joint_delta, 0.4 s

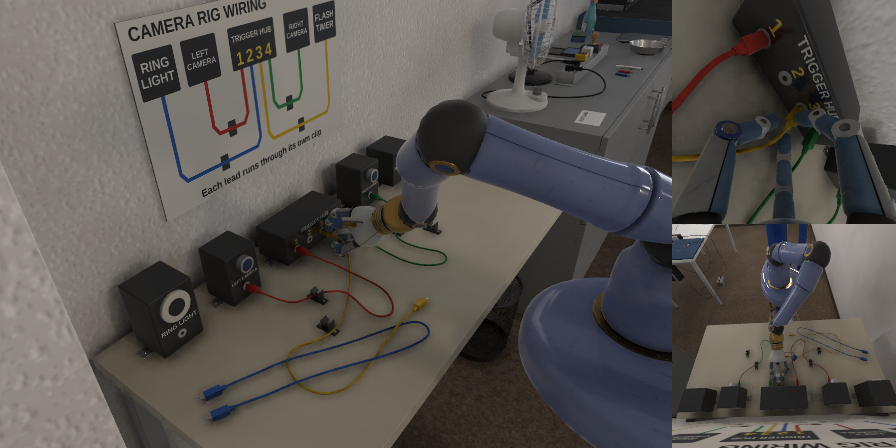R joints -34 64 -45 112 -20 -46 112, 680 -19 805, 82 0 -57, 29 -86 41, 22, tips 0 -16 146, 20 12 147, -16 9 147. Torso joints 501. Base. Camera 72 730 1456, 53 -66 -54, -80 -60 -5

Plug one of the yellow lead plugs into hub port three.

R501500500499499500500489t500508500i500500500m508496500 B500500500
